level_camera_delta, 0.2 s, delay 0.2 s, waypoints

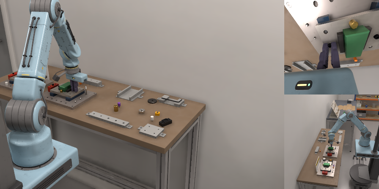R -337 686 1493, 0 100 0, -85 0 52, 8. Base. Camera 743, 0 43 90, 100 0 0

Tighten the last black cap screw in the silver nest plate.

R502500502499595501492 B500501500
